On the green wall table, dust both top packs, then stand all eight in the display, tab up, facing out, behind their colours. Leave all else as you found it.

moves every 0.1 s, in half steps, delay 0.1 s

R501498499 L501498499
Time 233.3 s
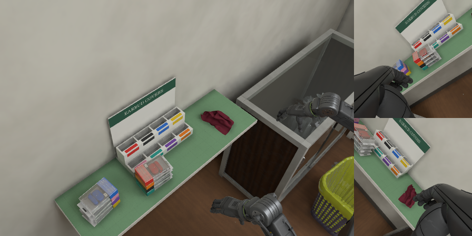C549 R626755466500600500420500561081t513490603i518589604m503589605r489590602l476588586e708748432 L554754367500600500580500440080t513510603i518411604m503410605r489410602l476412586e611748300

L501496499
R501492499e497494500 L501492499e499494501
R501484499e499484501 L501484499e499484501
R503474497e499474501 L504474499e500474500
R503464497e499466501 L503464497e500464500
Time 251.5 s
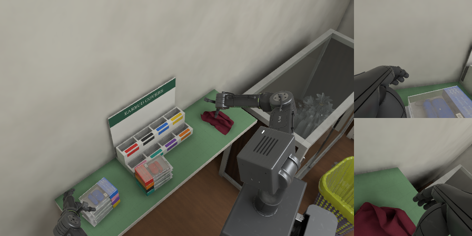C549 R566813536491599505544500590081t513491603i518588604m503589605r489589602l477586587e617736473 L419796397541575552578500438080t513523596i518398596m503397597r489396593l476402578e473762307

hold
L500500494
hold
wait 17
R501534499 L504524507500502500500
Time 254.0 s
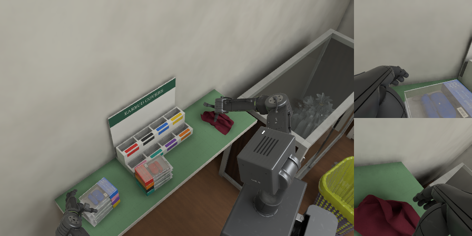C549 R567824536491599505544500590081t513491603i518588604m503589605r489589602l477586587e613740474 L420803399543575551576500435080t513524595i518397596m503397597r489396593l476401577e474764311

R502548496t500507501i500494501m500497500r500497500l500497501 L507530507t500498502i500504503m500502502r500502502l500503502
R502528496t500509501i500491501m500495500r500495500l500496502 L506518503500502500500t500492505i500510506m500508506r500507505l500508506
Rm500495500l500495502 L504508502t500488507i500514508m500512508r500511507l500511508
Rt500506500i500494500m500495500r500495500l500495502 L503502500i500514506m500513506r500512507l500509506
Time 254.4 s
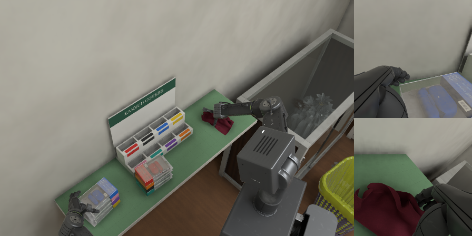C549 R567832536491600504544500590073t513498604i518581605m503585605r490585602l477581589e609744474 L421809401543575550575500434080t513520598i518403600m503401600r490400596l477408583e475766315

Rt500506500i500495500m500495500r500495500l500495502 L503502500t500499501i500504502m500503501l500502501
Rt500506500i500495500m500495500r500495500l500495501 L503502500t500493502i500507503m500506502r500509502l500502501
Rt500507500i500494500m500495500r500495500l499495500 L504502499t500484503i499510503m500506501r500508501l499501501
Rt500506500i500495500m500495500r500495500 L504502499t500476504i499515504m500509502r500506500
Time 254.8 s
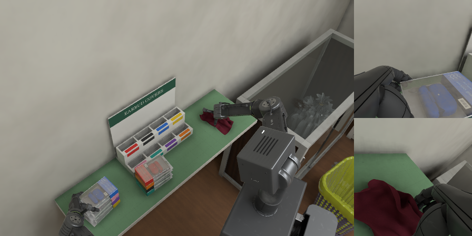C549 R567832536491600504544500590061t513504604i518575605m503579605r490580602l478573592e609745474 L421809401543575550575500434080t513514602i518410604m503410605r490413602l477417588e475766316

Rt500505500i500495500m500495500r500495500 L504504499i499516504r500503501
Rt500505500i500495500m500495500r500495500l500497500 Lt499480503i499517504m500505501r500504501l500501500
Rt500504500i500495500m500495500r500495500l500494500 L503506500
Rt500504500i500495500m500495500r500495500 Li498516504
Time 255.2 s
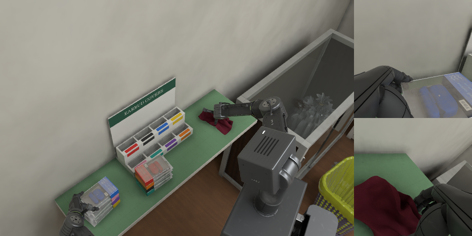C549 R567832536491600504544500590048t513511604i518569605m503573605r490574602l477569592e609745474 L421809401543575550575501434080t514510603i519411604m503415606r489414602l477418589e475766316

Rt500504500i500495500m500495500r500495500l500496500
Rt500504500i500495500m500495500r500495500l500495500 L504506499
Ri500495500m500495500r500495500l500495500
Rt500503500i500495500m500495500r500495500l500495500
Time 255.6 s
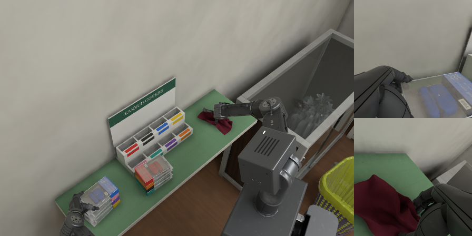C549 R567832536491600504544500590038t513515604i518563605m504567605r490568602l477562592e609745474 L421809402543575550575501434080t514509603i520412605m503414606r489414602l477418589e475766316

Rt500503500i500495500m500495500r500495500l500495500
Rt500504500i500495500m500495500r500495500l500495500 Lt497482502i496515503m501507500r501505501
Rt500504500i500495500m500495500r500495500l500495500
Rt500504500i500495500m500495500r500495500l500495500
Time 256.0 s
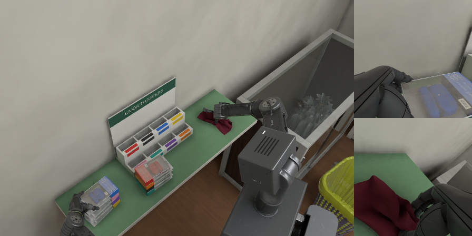C549 R567832536491600504544500590028t513518604i517557605m504561605r490562602l477556592e609745474 L421809402543575550575501434080t514509603i519411604m503414606r489413602l477418589e475766316

Rt500504500i500495500m500495500r500495500l500495500
Rt500504500i500495500m500495500r500495500l500495500
Rt500504500i500495500m500495500r500495500l500495500
Rt500504500i500495500m500495500r500495500l500495500
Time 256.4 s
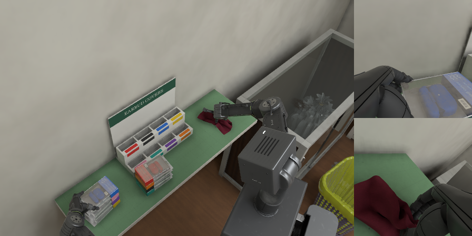C549 R567832536491600504544500590018t513523604i517551605m504555605r490556602l477550592e609745474 L421809402543575550575501434080t514509603i519410604m503414606r489413602l477418589e475766316

Rt500504500i500495500m500495500r500495500l500495500
Rt500505500i500494500m500495500r500495500l500495500 Lt496483502r502506501
Rt500505500i500494500m500495500r500495500l500495500
Rt500505500i500494499m500495500r500495500l500495500
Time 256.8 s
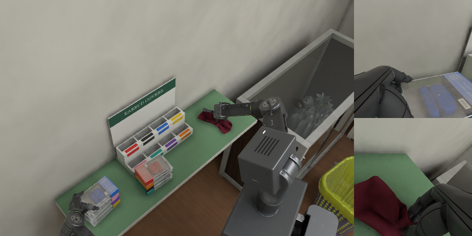C549 R567832536491600504544500590008t513527605i518545606m504549605r490550602l476544592e609745474 L421809402543575550575501434080t514509603i519410604m503414606r490413602l477418589e475766316

Rt500505500i500493498m500495500r500495500
Rt500506500m500495500r500495500
Rt500507500m500495500r500495500
Rt500506499m500494499r500494500
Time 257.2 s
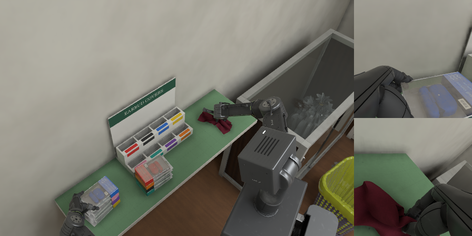C549 R567832536491600504544500590002t513529606i518542606m504544606r490544603l476540592e609745474 L421809402543575550575501434080t514509603i519410604m503414606r490413602l477418589e475766316

Ri499497499m500497499
Rt501521493i498489496m500494497r500496499 Lt495484502i495516504m502507501
Rt504535483i497481491m501491495
R500488497t507546471i497474485m501487492
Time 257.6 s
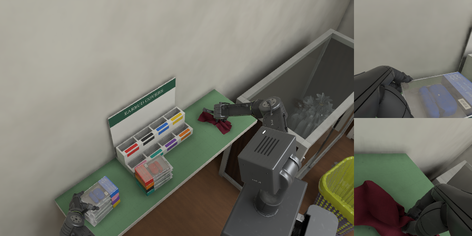C549 R567832536491600504544500590000t512530606i517543606m503542606r489539603l476540592e609745474 L421809402543575550575501434080t514509603i519411604m504414606r490413602l477418589e475766316

R499464499
R499436499501498501500
R499408499501494501500
R493396493503486503500t506544471
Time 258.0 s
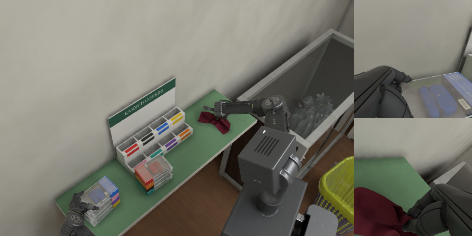C549 R567826536491599504543500590000t513531606i518543606m504543606r489539602l476540592e611743474 L421808402543575550575501434080t513509603i519411604m504414606r490413602l477418589e475766316

R481402480503472503500
R464412465506460506500
R445422448506454506500
R428426433507452507500 Lt497485502i496514503m500507500r502507501
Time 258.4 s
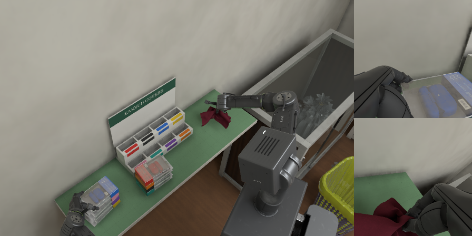C549 R563811533488599505529498596000t514531606i518543606m504543606r489539602l476540592e619735473 L421808402543575550575501434080t513509603i519411604m504414606r490413602l477418589e475766316

R413430423507452507500
R404434417507452507500
R400440413506454506500
R397444410506456506500
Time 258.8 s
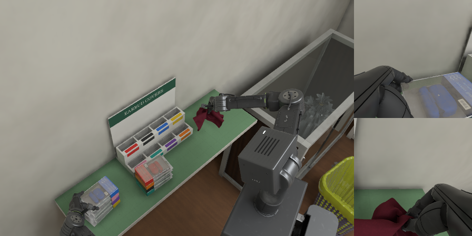C549 R549799521483598506502495600000t514531606i518543606m504543606r489538602l476540592e623731471 L421808402543575550575501434080t513509603i519411604m504414606r491414602l477418589e475766316

R396446409506458506500
R395450407506460506500
R396452406506462506500
R393454406506462506500e447514517
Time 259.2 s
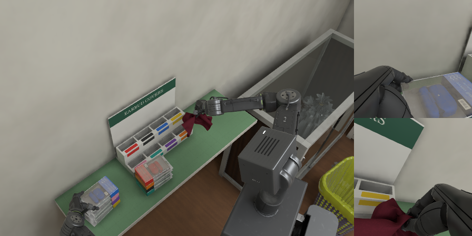C549 R532791507479598505479491597000t515531606i518543606m504542606r489538602l476540592e620732472 L421808402543575550575501434080t513509603i519411604m504414606r491414602l477418589e475766316

R393456406506462506500
R392458404506462506500
R395460404506464506500
R395462404506464506500 Lt498486502r500507502
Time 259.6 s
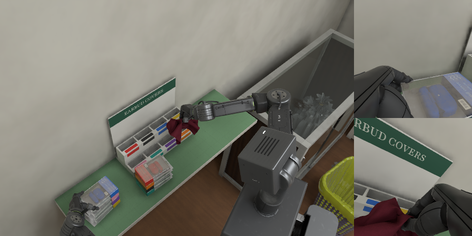C549 R514784492476597503459487590000t515532606i518544606m504542606r489538602l476540592e611734475 L421808402543575550575501434080t513509603i519411604m504414606r491414602l477418589e475766316

R395464404507464504500
R393468403507464504500
R393468400506464506500e404516501
R393470400506464506500e398514495
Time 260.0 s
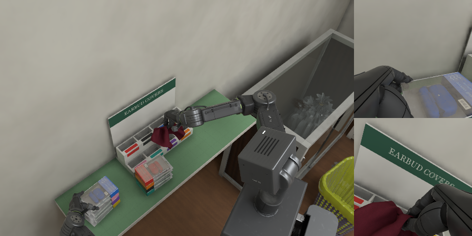C549 R496778476473596502442482580000t515532606i518544606m504542606r489538602l476540592e597738477 L421808402543575550575501434080t514509603i519411604m504414606r491414603l477418589e475766316

R395472399506464506500e400510491
R395476399508464506500e397508485
R395478399508462506500
R395480399508462506500
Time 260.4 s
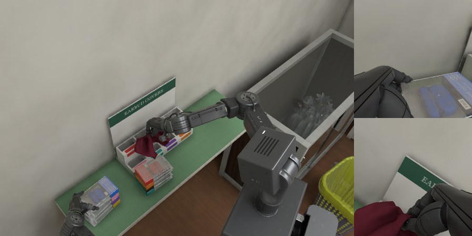C549 R478774460470595499428478566000t516532606i518544606m504541605r489538602l476540592e581740476 L421808402543575550575501434080t514509603i519411604m504414606r491414603l477418589e475766316

R395482396508460506500
R396488397507460507500
R396492397508458509500e405504455
R396496397511458509500e405498450
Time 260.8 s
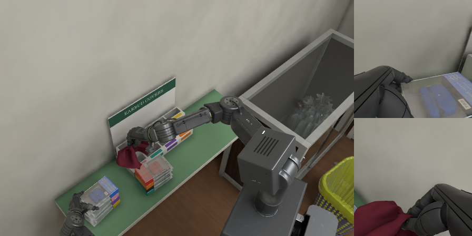C549 R461771443468595497416473547000t516532605i518544606m504541605r489538602l476540592e563741471 L421808402543575550575501434080t514509603i519411604m504414606r491414603l477418589e475766316

R398500399511456509500
R403508402513454510500
R411518410513454510500
R428532425514456512500
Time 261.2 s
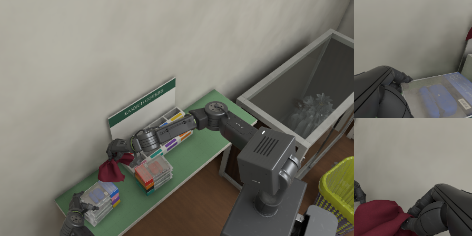C549 R444771427466594494408467522000t517532605i518544606m504541605r489538602l476540592e548741462 L421808402543575550575501434080t514509603i519411604m504414606r491414603l477418589e475766316

R450548448514462512500
R471552470511472509500
R488538487
R497520497503492503500 Li495514503m501508501r500506501
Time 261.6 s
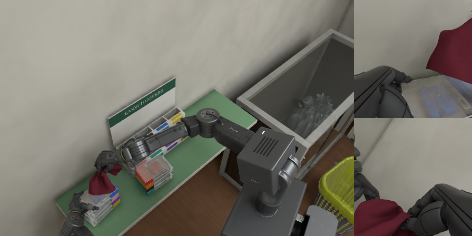C549 R435778418462592494408462501000t517532605i518544606m504541605r489538602l476540592e541744456 L421808402543575550575501434080t514509603i519411604m504414606r491414603l477418589e475767316

hold
hold
hold
hold
hold
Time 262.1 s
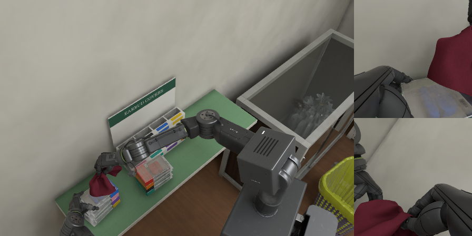C549 R435780418461592494408461498000t517532605i518544606m504541605r489538602l476540592e541745455 L421808402543575550575501434080t514509603i518411604m504414606r490414603l477418589e475767316

hold
R500502503
hold
hold
hold
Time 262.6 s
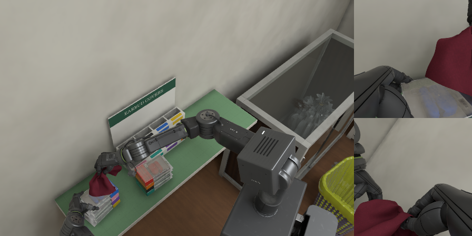C549 R435780419461592494408461498000t517532605i518544606m504541605r489538602l476540592e541745455 L421808402543575550575501434080t514509603i518411604m504414606r490414603l477418589e475767316

hold
hold
hold
R511528500e508512503
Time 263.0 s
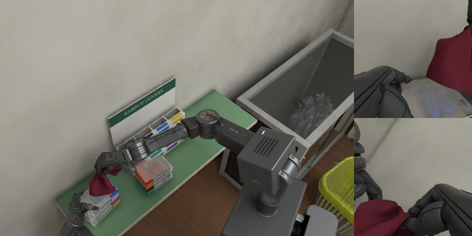C549 R435780419461592494408461498000t517532605i518544606m504541605r489538602l476540592e541745455 L421808402543575550575501434080t514509603i518411604m504414606r490414603l477418589e475767316

R524556502e517528506
R534580504
R537584504
R532576505
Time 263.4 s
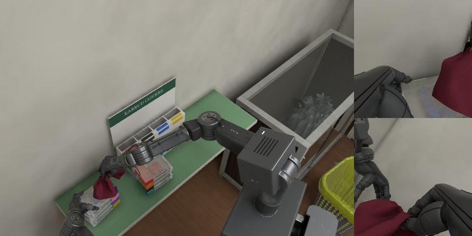C549 R438789419461592494408461498000t517533605i518544606m504541605r489538602l476540592e543749456 L421808402543575550575501434080t514509603i518411604m504414606r490414603l477418589e475767316

R525564503
R513556499
R497548497
R471536516
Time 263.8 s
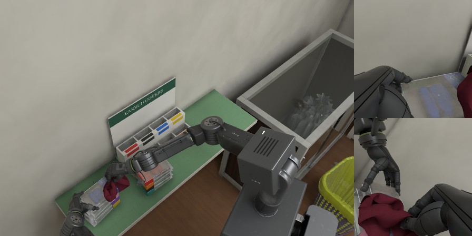C549 R442800420461592494408461498000t517533605i518544606m504541605r489538602l476540592e547756456 L421808402543575550575501434080t514509603i518411604m504414606r490414603l477418589e475767316

R448522533
R430508514e444478456
R426504474e432482435 Lt496486502i496514503
R422504436e424490415
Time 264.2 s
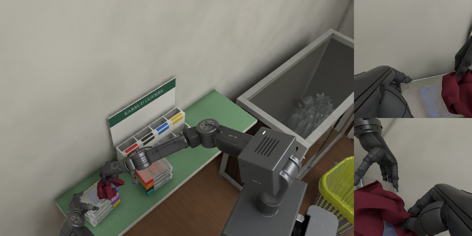C549 R434803422462592493408461498000t517533605i518545606m504541605r489538602l476540592e542756452 L421808401542575551575502434080t514509603i517411604m504414606r490414603l477418589e475767316

R421504418e426494399
R420504405t503542472e423494382
R427506404e432494377 Lt502479503i501516504m499505500r500501500
R470504405e465508423 Lt502478503i502518503m499509499l500501501
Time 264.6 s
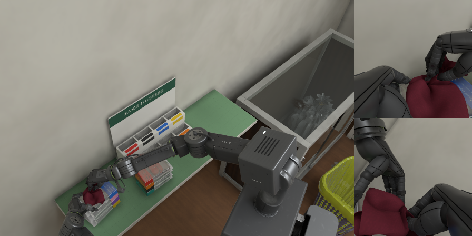C549 R421803411462592494408462498000t517533605i518545606m504540605r489538602l476540592e530754438 L420808401542575551576501435080t511510603i516411604m504414606r490414603l477418589e475766316

R519504418e500524480 Lt501475504i501520502l500503502
R547502444
R551502476 Lt500474504i499519502m499510500l500504502
R556502513r502493496 Lt500470505i499517501m499510500r500502500l500503501
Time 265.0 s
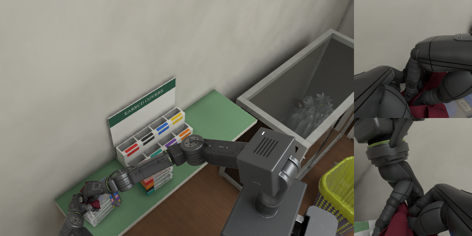C549 R422803399461592494408461498000t517534605i518545606m504543606r489541603l476540592e527755431 L421809401543575550575501434080t514514602i518418605m504417605r490414603l477421590e475766316

R564502541
R573502565
R576502580 Lr500502500l500502501
R576504585e570498585
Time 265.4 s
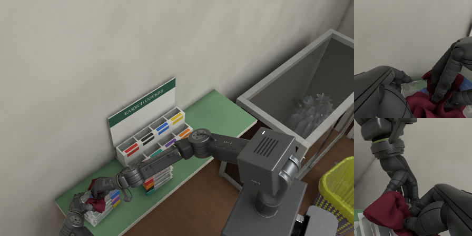C549 R432803406461592494408461498000t517534605i518545606m504545607r490535600l476540592e535758441 L421809401544575550575500434080t515516601i519419605m504418605r490416603l477422591e475766316

R568504576e563492572
R530504532e526494530 Lr500502500l499501500
R488504479e482500481
R453504437e448504442 Ll499501501
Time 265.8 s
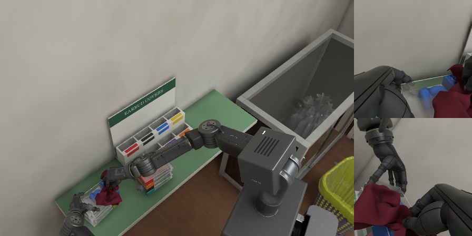C549 R440803416461592494408461498000t517534605i518545606m504544607r491534599l476540592e545758453 L421809401544575549575500434080t514515602i519419605m504418605r490416602l478423591e475766316

R435504415e437504422
R433502407e430502409
R431504408r500501501e433498404
R439504434
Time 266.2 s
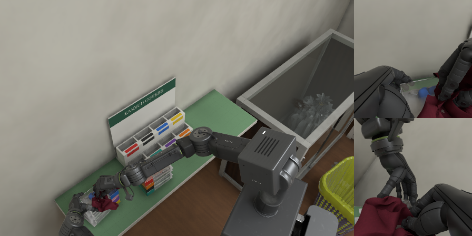C549 R431803404462592494408462498000t517534605i518546606m504542606r491533599l476540592e536758443 L421808401544575549575500434080t513514602i518418605m503417605r489416602l477424591e475766316

R444504468
R446504513
R445506550
R476504576
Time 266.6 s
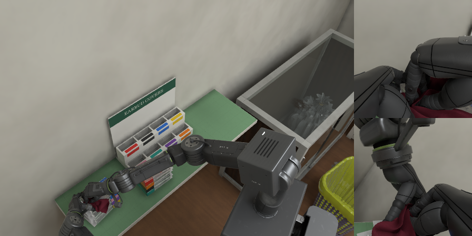C549 R421803399462592493408462498000t517534605i518546606m504542606r491533599l476540592e528756431 L421809401544575550575500434080t515513602i518417605m503416605r490416602l478424591e475766316

R519504587
R557504592e553506593
R577504592e567508605
R581504591e573504599
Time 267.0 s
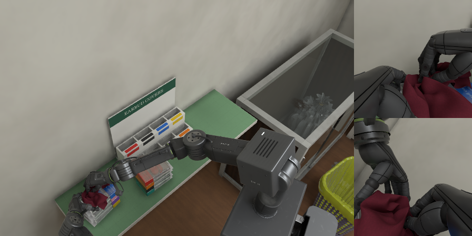C549 R423803412461592494408461498000t517534605i518546607m504542606r491533599l476540592e530754436 L421809401544575550575500434080t515513602i518417605m503416605r490415602l478424591e475766316

R579502585e570500588
R559486562e552488566
R536466535e532476545
R518438502e511464529
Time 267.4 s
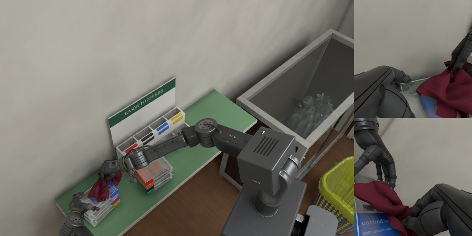C549 R434802425461592494408461498000t517534605i518546606m504542606r491533599l476540592e541755452 L421809401543575550575500434080t516513602i518417605m503416605r490415602l478424591e475766316

R510416476e498456518
R508402465e494452514
R507404461e491452508
R503430472
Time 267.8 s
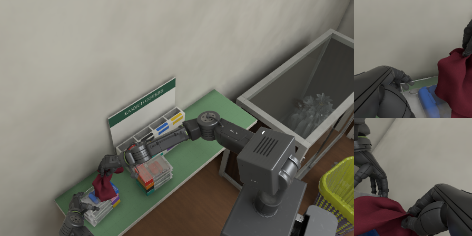C549 R436789422461592494408461498000t517534605i518546606m504542606r491533599l476540592e543748456 L421809401543575550575500434080t516513602i518417605m503416605r490416602l478424591e475766316

R503462483
hold
hold
hold
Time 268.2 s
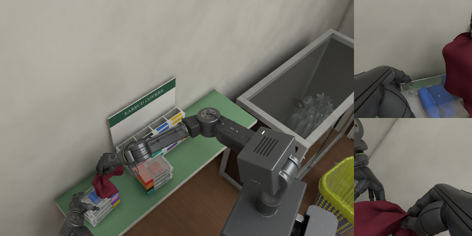C549 R436782419461592494408461498000t517534605i518546606m504542606r491533599l476540592e542744456 L421809401543575550575500434080t516513602i518417605m503416605r490416602l478424591e475766316

hold
hold
hold
hold
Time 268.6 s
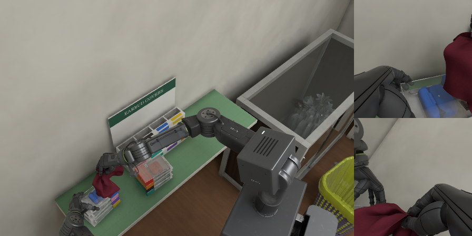C549 R436782419461592494408461498000t517534605i518546606m504542606r491533599l476540592e542744456 L421809401543575550575500434080t516513602i518417605m503416605r490416602l478424591e475766316

hold
hold
hold
hold
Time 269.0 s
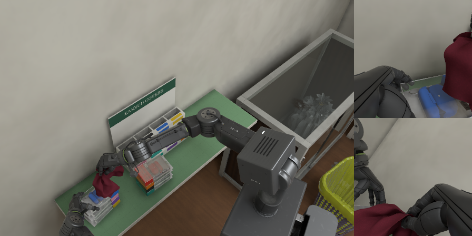C549 R436782419461592494408461498000t517534605i518546606m504542606r491533599l476540592e542744456 L421809401543575550575500434080t516513602i518417605m503416605r490416602l478424591e475766316

hold
hold
hold
hold
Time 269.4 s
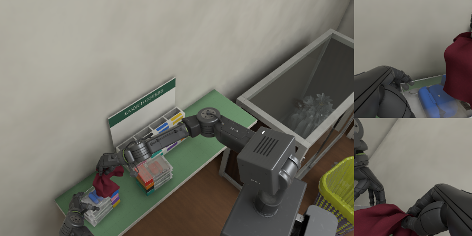C549 R436782419461592494408461498000t517534605i518546606m504542606r491533599l476540592e542744456 L421809401543575550575500434080t516513602i518417605m503416605r490416602l478424591e475766316

Lt496469505
hold
hold
hold
